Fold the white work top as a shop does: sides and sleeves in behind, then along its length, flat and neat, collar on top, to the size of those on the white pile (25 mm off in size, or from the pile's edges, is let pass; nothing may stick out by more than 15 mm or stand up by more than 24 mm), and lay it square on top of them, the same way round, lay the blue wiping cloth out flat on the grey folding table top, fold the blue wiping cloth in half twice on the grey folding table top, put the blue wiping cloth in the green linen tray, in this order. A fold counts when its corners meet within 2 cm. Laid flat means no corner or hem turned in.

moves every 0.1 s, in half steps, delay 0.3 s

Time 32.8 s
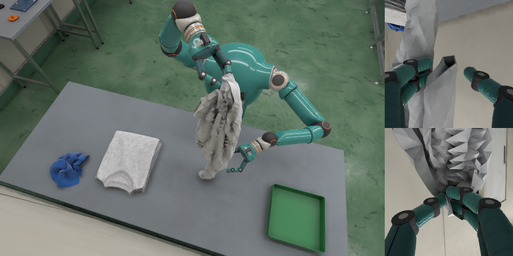C562 R518621347544531416588500547000t500489647i512505647m488508648e477665434 L539748329414528457545500411038t500527645i512472647m488472646e660743374

Li500505500
Lt500495500i500505500m500504500
Lt500495500i500505500m500504500
Lt500495500i500505500m500504500
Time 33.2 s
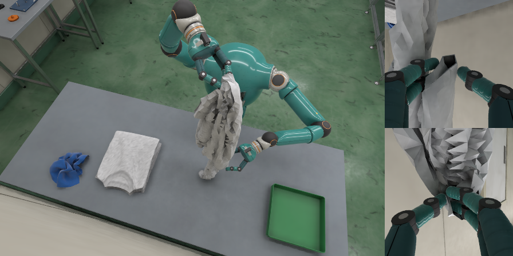C562 R518621347544531416588500547000t500489647i512505647m488508648e477665434 L539748329414528457545500411023t500519645i512480647m488479646e660743374

Lt500495500i500505500m500504500
Lt500495500i500505500m500504500
Lt500495500i500505500m500504500
Lt500495500i500505500m500504500
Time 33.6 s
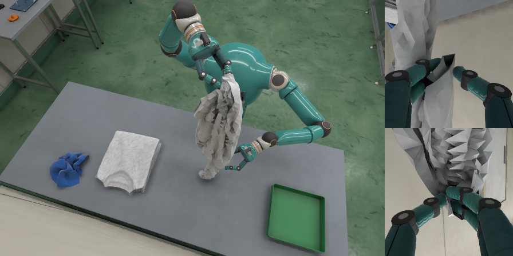C562 R518621347544531416588500547000t500489647i512505647m488508648e477665434 L539747329414528457545500411012t500513645i512486647m488483646e660742374

Lt500495500i500505500m500504500
Lt500495500i500505500m500504500
Lt500495499i500506499m500504500
Lt500495499i500508499m500505500
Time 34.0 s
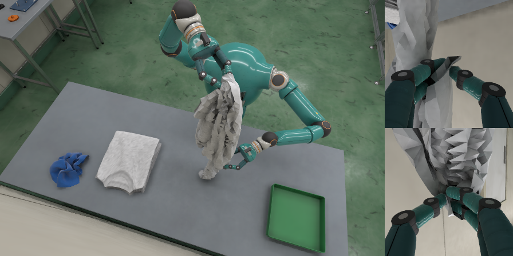C562 R518621347544531416588500547000t500489647i512505647m488508648e477665434 L539747329414528457545500411001t500507645i512491647m488488646e660742374

Lt500498499m500505500
Li500503498m500506500
Lm500507499
Lm500508499
Lt500489495i500511496m500508496
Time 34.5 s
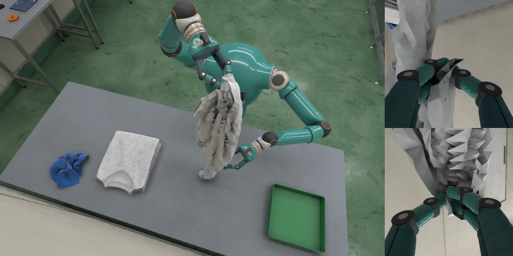C562 R518621347544531416588500547000t500489647i512505647m488508648e477665434 L539747329414528457545500411000t500507647i512493649m488492648e660743374

Lt500479489i500519492m500515492
Lt500470481i500525487m500522487
Lm500522487
Li500524487
R498502501 L504496499
R489508505 L517484496
R477518508 L530470494
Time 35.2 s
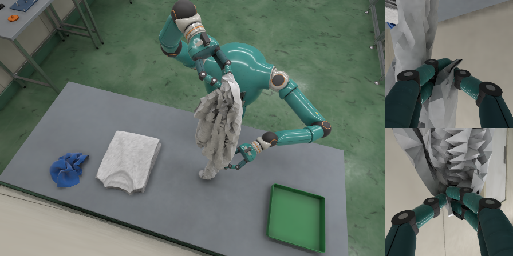C562 R518621347544531416588500547000t500489647i512505647m488508648e477665434 L539747329414528457545500411000t500506646i512495647m488495647e660743374

R464528515 L548456492e539444522
R456534520 L558446490
R452538522 L564440488
R455536523e435526529 L563438486
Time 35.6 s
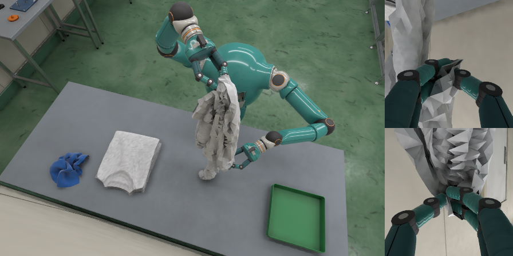C562 R515624348544531416588500547000t500489647i512505647m488508648e472667435 L543743328414527457545500411000t500506646i512495647m488495647e663739375

R456540520 L563442489
R456540520 L559440491
R456546520503500501500 L553440493502500499500
R459546521504498502500 L544430494502502496500
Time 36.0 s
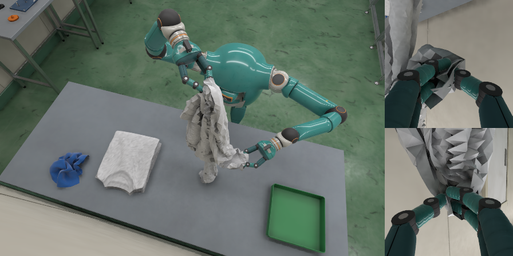C562 R505632352544531416589500547000t500489647i512505647m488508648e459674439 L557730326414527457545500411000t500506646i512495647m488495647e672726383

R459550518507496503500 L537422497503502493500
R461554514508496504500 L533418502503502491500
R461556514508496504500 L529416504505502489500
R462556516508496504500 L528416505505504489500
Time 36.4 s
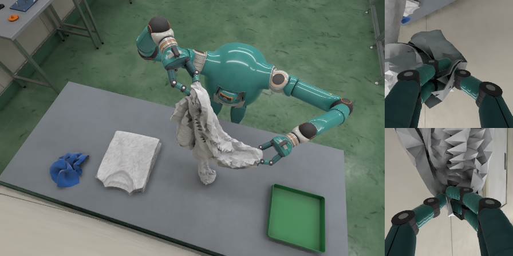C562 R496642356545533417588500547000t500489647i512505647m488508648e448681445 L568716324414530458544500410000t500506646i512495647m488495647e677719389

R462558516509496506500 L528414505505504489500
R464558515511496505500 L527414504505502489500
R464558515511496505500 L527414504506500491500
R462556516511496505500 L524416503506502491500
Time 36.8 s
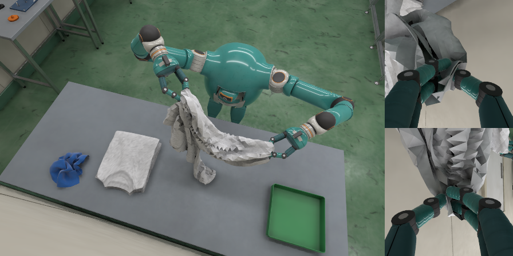C562 R487655360545539420587501550000t500489647i512505647m488508648e441688451 L574698325416537461542499409000t500506646i512495647m488495647e675715388

R463558517508496504500 L524416503505502489500
R464554515508496504500 L524422503505502489500
R472542512507498503500 L519438504503502491500
R484528508504498502500 L514458503
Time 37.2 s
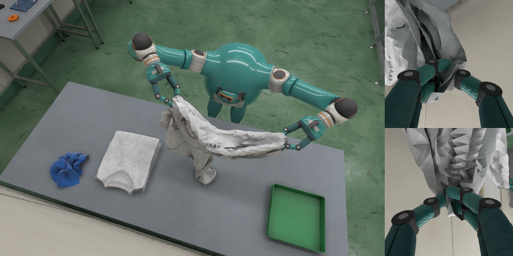C562 R480668363546546424585500552000t500489647i512505647m488508648e436693456 L580680326418545464541500409000t500505646i512496647m488495647e668709383

R492514503 L507480500
R498502501503500501500
L500500500
R500498500500500500500
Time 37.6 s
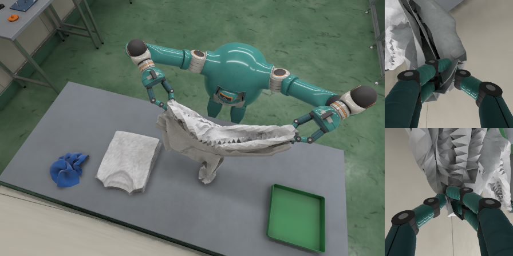C562 R474676365546550427584500554000t500489647i512505647m488508648e432697461 L584668327420550466539500408000t500505646i512496647m488495647e659700380

hold
hold
hold
hold
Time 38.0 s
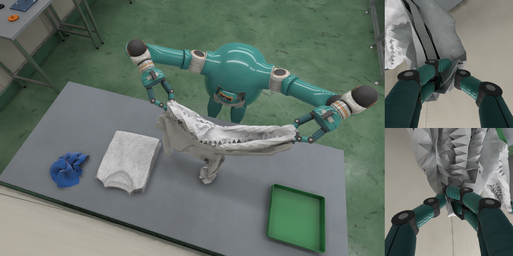C562 R474676365546551427584500554000t500489647i512505647m488508648e433697460 L584668327420550466540500408000t500505646i512496647m488495647e659700380

hold
hold
hold
hold
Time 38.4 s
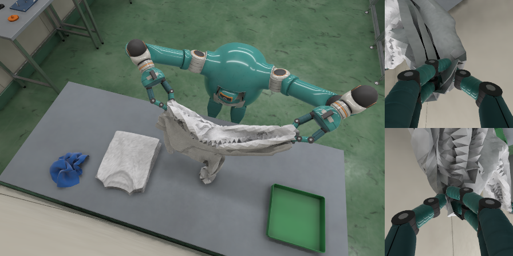C562 R474676365546551427584500554000t500489647i512505647m488508648e433697460 L584668327420550466540500408000t500505646i512496647m488495647e659700380

hold
hold
hold
hold
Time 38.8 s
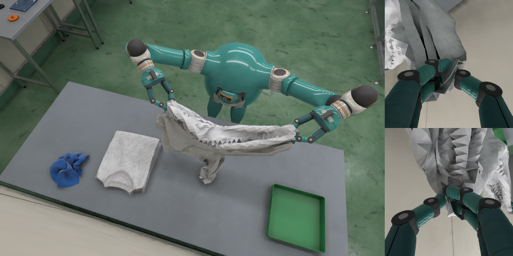C562 R474676365546551427584500554000t500489647i512505647m488508648e433697460 L584668327420550466540500408000t500505646i512496647m488495647e659700380

hold
hold
hold
hold
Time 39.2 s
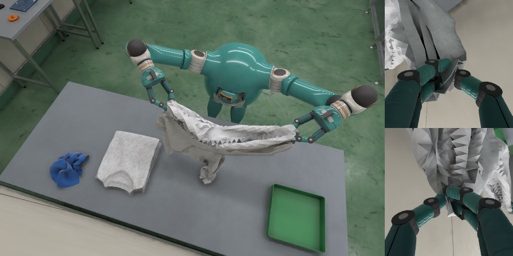C562 R474676365546551427584500554000t500489647i512505647m488508648e433697460 L584668327420550466540500408000t500505646i512496647m488495647e659700380

hold
hold
hold
hold
